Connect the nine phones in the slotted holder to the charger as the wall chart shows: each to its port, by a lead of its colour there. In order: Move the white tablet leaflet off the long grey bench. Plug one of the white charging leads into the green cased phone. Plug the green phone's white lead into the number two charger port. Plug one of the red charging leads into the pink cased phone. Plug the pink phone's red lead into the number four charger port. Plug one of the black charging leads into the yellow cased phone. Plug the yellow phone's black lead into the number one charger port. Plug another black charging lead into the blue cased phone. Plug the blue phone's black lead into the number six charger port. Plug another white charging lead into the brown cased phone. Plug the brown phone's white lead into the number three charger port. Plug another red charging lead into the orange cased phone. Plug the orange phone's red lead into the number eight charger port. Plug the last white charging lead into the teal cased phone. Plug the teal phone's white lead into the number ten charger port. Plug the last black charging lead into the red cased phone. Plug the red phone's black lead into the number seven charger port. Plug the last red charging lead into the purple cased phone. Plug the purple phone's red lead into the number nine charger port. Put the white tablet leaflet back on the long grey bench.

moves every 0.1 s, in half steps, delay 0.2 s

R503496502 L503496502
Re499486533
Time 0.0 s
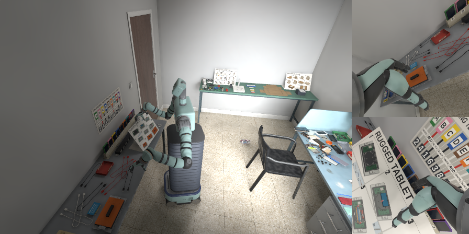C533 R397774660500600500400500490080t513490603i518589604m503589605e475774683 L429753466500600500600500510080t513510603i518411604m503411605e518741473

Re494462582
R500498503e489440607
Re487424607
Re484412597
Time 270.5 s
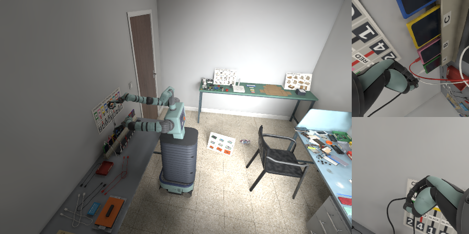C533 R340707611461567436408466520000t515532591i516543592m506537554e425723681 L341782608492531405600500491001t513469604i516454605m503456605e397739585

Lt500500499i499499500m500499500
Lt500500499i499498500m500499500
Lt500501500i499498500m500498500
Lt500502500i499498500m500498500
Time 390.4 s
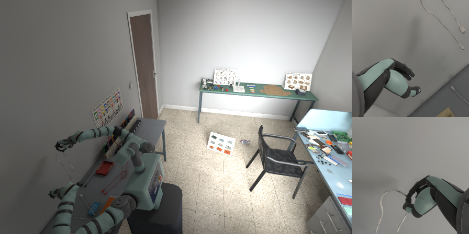C533 R291715479455585474412461526000t515532591i517544592m505537555e381714534 L316745409467594507592534481028t513481604i518440605m504440606e377719331

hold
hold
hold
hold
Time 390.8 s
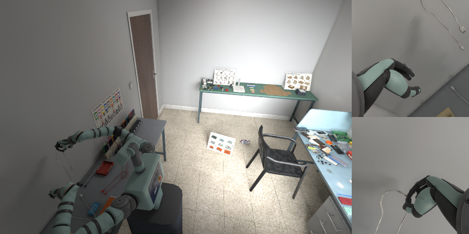C533 R291715479455585474412461526000t515532591i517544592m505537555e381714534 L316745409467594507592534481028t513481604i518440605m504440606e377719331

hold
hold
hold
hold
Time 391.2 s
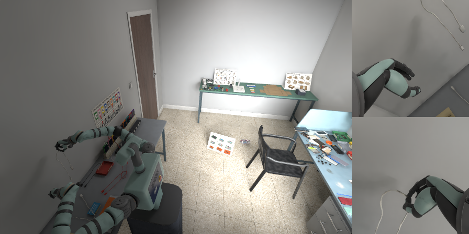C533 R291715479455585474412461526000t515532591i517544592m505537555e381714534 L316745409467594507592534481028t513481604i518440605m504440606e377719331

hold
R503476500
R501456496
R503452490
R504456485
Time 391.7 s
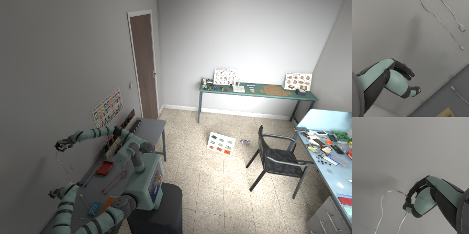C533 R291711478455585474412461526000t515532591i517544592m505537555e381712532 L315745409467594507592534481028t513481604i518440605m504440606e377719331

R502472481
R501490476
R501496470
R500498464
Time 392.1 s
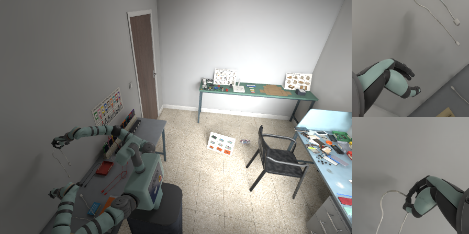C533 R291705475455585474412461525000t515532591i517544592m505537555e380709527 L316745409467594507592534481028t513481604i518440605m504440606e377719331

R501498460
R500496454
R500496449
R500498446
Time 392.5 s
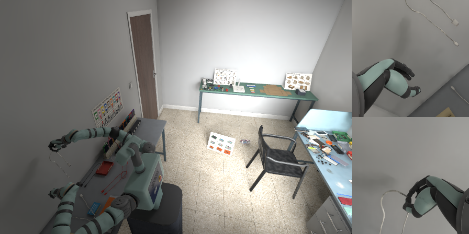C533 R290705465455585474412461526000t515532591i517544592m505537555e378707519 L315745409467594507592534481028t513481604i518440605m504440606e377719331

R500498449
R502496453e499492453
R502496458
R503496464
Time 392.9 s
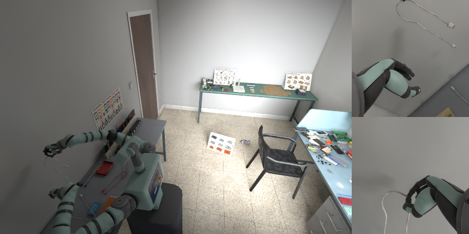C533 R289705454455585474412461526000t515532591i517544592m505537555e377706508 L315745409467594507592534481028t513481604i518440605m504440606e377719331

R502498468
R501496473
R503496480
R504496485
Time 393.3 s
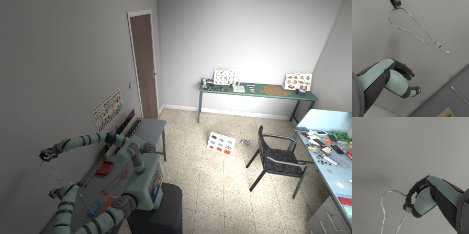C533 R288705445455585474412461526000t515532591i517544592m505537555e377705500 L316745409467594507592534481028t513481604i518440605m504440606e377719331

R502496491
R504496495
hold
R504498501
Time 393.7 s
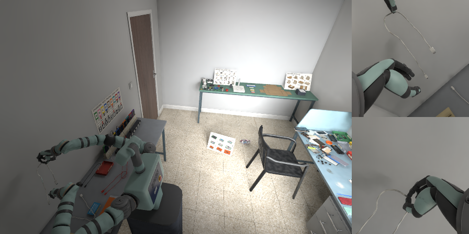C533 R288704442455585474412461526000t515532591i517544592m505537555e377705497 L316745409467594507592534481028t513481604i518440605m504440606e377719331

hold
hold
hold
hold
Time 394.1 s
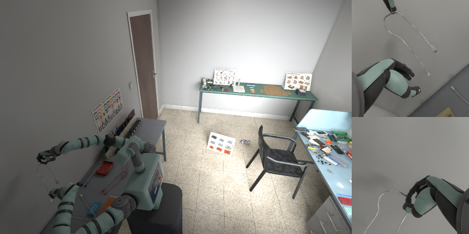C533 R288705442454585474412461526000t515532591i517544592m505537555e377705497 L316745409467594507592534481028t513481604i518440605m504440606e377719331

R505496504
hold
hold
hold
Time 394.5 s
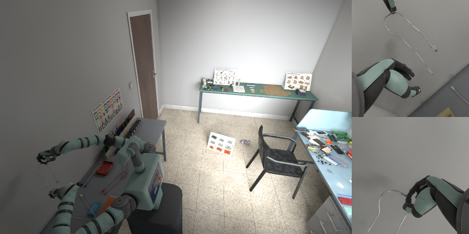C533 R288704442454585474412461526000t515532591i517544592m505537555e377705497 L316745409467594507592534481028t513481604i518440605m504440606e377719331

B500499500
B500495500
B500490500
B500485500
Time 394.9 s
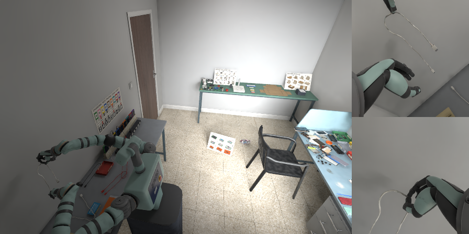C533 R288705442455585474412461526000t515532591i517544592m505537555e378705498 L316745409467594507592534481028t513481604i518440605m504440606e377719332

R507496511 B500480500
B500475500
B500471499
B500466499
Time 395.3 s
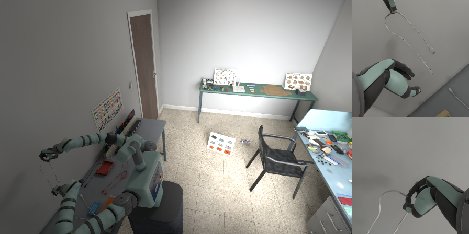C533 R290704449454585474412461526000t515532591i517544592m505537555e379705507 L317745416467594507592534481028t513481604i518440605m504440606e379719340

B500461500
B499457500
B499453499
B500449499
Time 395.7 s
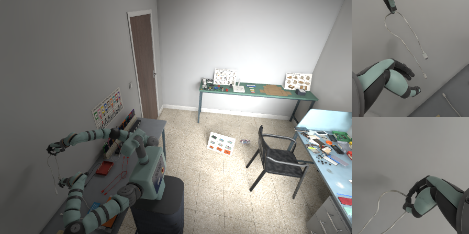C533 R293705465455585475412461526000t515532591i517544592m505537555e383705523 L320745432467594507592534481028t513481604i518440605m504440606e382719357

B500445500
B500442500
B500439499
B500437499
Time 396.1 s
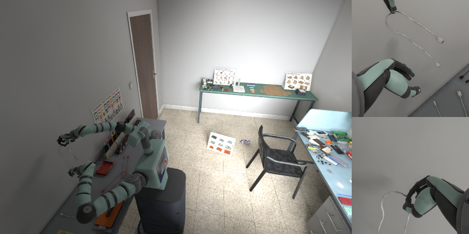C533 R298704488454585475412461526000t515532591i517544592m505537555e388705547 L326745455467594507592534481028t513481604i518440605m504440606e387719381

B499434499
B499432499
B500430499
B500429500
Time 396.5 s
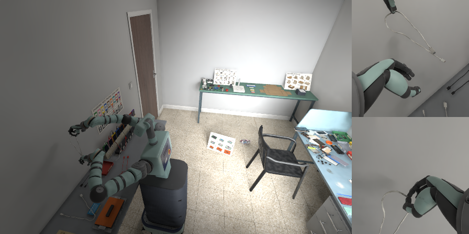C533 R304705516454585475412461526000t515532591i517544592m505537555e395705575 L332745483467594508592534480028t513481604i518440605m504440606e393719409

B500428500
B500427499
B499427499
B499427499
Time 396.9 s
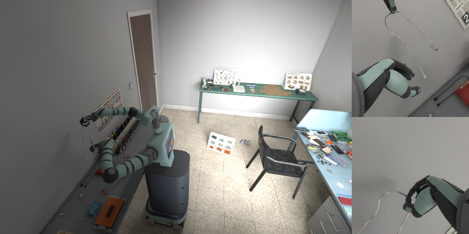C533 R311705548454585475412461526000t515532591i517544592m505537555e402705607 L338745515467594507592534480028t513481604i518440605m504440606e400719440

B500427499
B500428499
B500429499
B500431500
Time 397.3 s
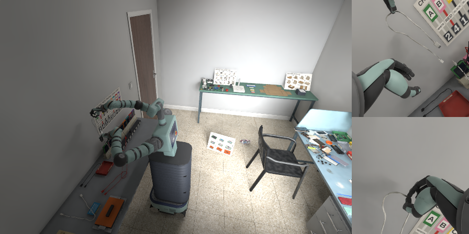C533 R319704580454585475412460526000t515532591i517544592m505537555e409705638 L346745547467594508592534480028t513481604i518440605m504440606e407719472

B499432500
B499434499
B500437499
B500440499
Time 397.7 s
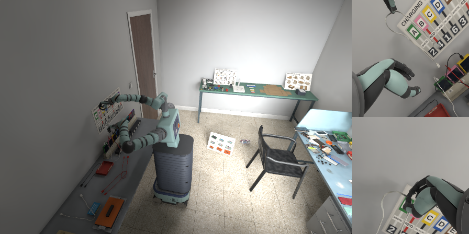C533 R325705610454585475412461527000t515532591i517544592m505537555e416705668 L352745577467594508592534480028t513481604i518440605m504440606e414719502

B500443500
B500447500
B500450499
B499454499
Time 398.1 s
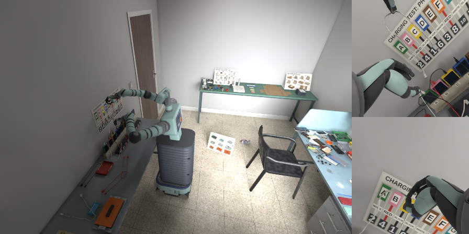C533 R331704637454585475412461527000t515532591i517544592m505537555e422705693 L358745603467594507592534480028t513481604i518440605m504440606e419719527

B499458500
B500462500
B500467500
B500472500
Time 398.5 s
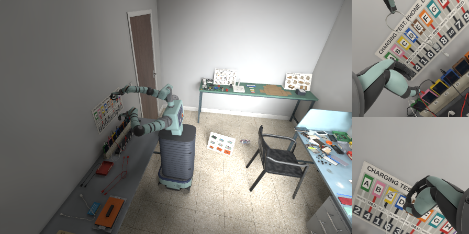C533 R336704656454585475412461527000t515532591i517544592m505537555e427705712 L363745623467594508592534480028t513481604i518440605m504440606e424719545

B500476499
B500481499
B500487500
B500492500
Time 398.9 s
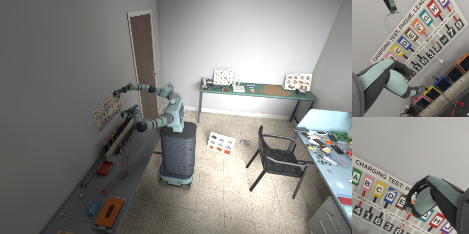C533 R339705668454585475412461527000t515532591i517544592m505537555e429705722 L365745635467594508592534479028t513481604i518440605m504440606e426719556

B500496500
hold
hold
hold
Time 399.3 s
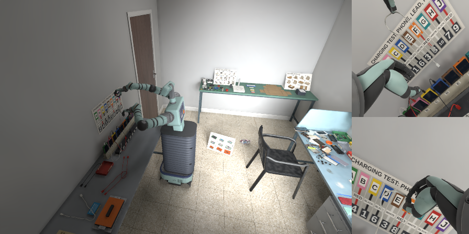C533 R340704671454585475412461527000t515532591i517544592m505537555e430705725 L366745638467594508592534479028t513481604i518440605m504440606e427719558

hold
hold
hold
hold
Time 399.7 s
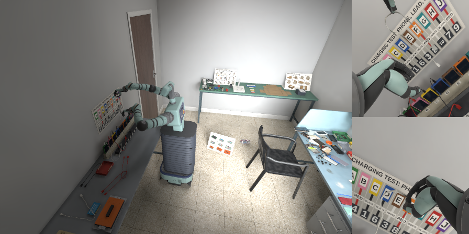C533 R339704671454585475412461527000t515532591i517544592m505537555e430705725 L366745637467594508592534479028t513481604i518440605m504440606e426719559

hold
hold
hold
L500506516490498500500
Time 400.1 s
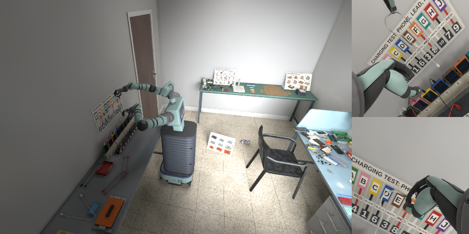C533 R339704671454585475412461527000t515532591i517544592m505537555e430705725 L366745637467594508592534479028t513481604i518440605m504440606e426719558

L497518533481496498500
L492532555468494495500
L490540571459494493500
L491536579452494493500
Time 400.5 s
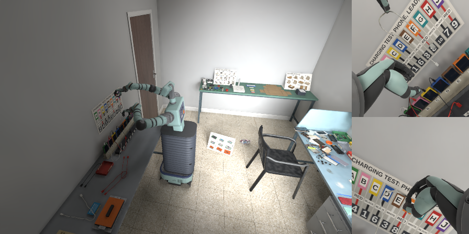C533 R340704671454585475412461527000t515532591i517544592m505537555e430705725 L365748641468595498593531478028t513481604i518440605m504440606e416720568

L492528581449492493500
L495518580448492495500
L495512577448492495500
L491512569448492495500
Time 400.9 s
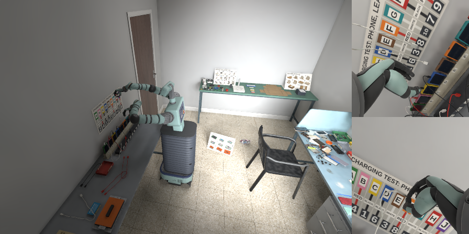C533 R339705671454585475412461527000t515532591i517544592m505537555e430705725 L363756657475589462595516475028t513481604i518440605m504440606e402716597

L483514563448492495500
L468518554447494499500
L454522542449496503500
L440526524453500508500
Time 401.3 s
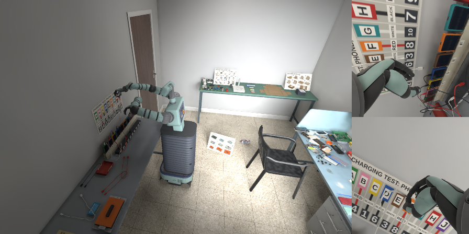C533 R340704671454585475412461527000t515532591i517544592m505537555e430705724 L359759671482567428597502477028t513481604i518440605m504440606e400716628

L434528506458502510500
L446522498467502509500
L464512494477502507500
L484504495489502504500
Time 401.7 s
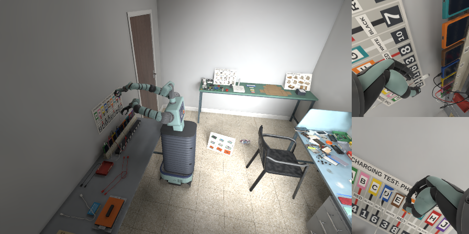C533 R339704671454585475412461527000t515532591i517544592m505537555e430705725 L345764675481538410598500479028t513481604i518440605m504440606e402729643

hold
L504498498500502500500
hold
hold
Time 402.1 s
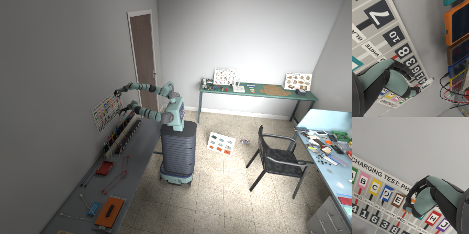C533 R340704671454585475412461527000t515532591i517544592m505537555e430705725 L342765675479531407598500478028t513481604i518440605m504440606e402731644

L497512490500490500500
L492524481500480500500
L490528471500480500500
L490528464500482500500
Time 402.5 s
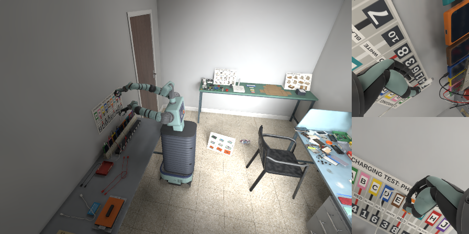C533 R340704671454585475412461527000t515532591i517544592m505537555e430705725 L341768673484531406599500483028t513481604i518440605m504440606e403735647

L493522464
L496512469
L502504481
hold
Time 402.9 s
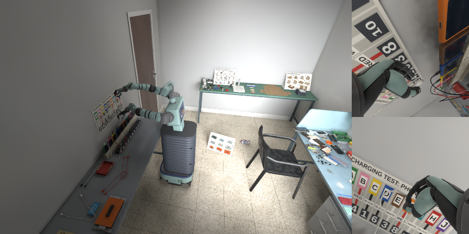C533 R339704671454585475412461527000t515532591i517544592m505537555e430705725 L338773667494531405600500494028t513481604i518440605m504440606e402738646

hold
hold
L503496500
hold
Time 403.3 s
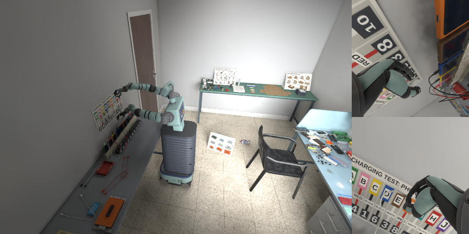C533 R340704671454585475412461527000t515532591i517544592m505537555e430705725 L338774665494531405600500493028t513481604i518440605m504440606e401738644

Lm499501499
L504496501
L505496504t500494499i499503499m500502499
Lt500498500i500502500m500502500
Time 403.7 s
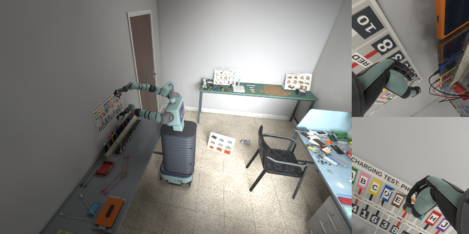C533 R339704671454585475412461527000t515532591i517544592m505537555e430705725 L338774665494531405600500493027t513481604i518440605m504441605e401738644

L504496501t500497501i500503501m500504501
Lt500498501i500503501
Lt500496500i500505500m500505500
Lt500495500i500506500m500506500
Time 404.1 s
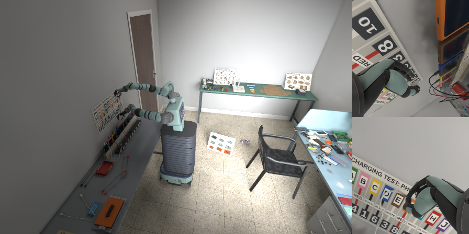C533 R339704671454585475412461527000t515532591i517544592m505537555e430705725 L338774666494531405600500493022t513478604i518443606m503444605e402739645

Lt500495500i500506500m500505500
Lt500496500i500506500m500505500
Lt500495500i500506500m500506500
Lt500495500i500506500m500506500
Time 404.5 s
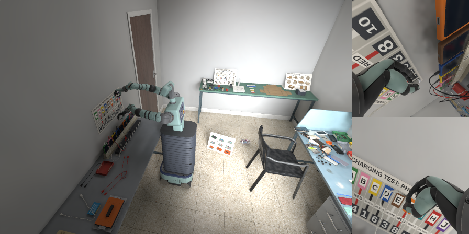C533 R339704671454585475412461527000t515532591i517544592m505537555e430705725 L338774666494531405600500493010t513472605i518450606m503450606e402739645

Lt500495500i500506500m500506500
Lt500494498i499505498m500502499
Lt501487494i499509495m500503497
Lt502480491i499511494m501505496
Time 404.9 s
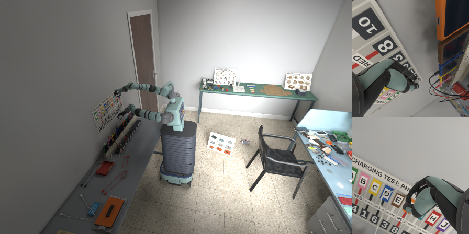C533 R339704671454585475412461527000t515532591i517544592m505537555e430705725 L338774666494531405600500493003t513470605i518454607m503455607e402739645

hold
Lt502481493i499513495m500507497
Li498513495
Lm500508496
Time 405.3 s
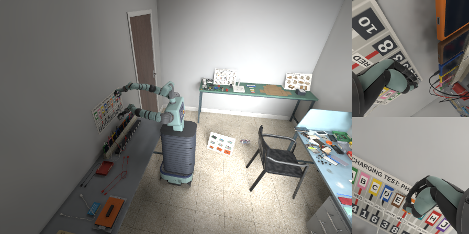C533 R339704671454585475412461527000t515532591i517544592m505537555e430705725 L338774666494531405600500493001t513468604i518455605m504454605e402739645

hold
Lt502484494i501511495m501506497
Lt502487495i502510496m501504498
hold
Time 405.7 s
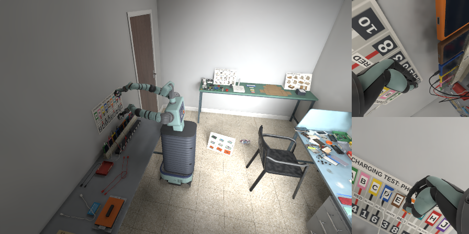C533 R339704671454585475412461527000t515532591i517544592m505537555e430705725 L338774666494531405600500493000t512468604i515455606m503455605e402739645

L507496498
hold
hold
Lt501487495i498509496
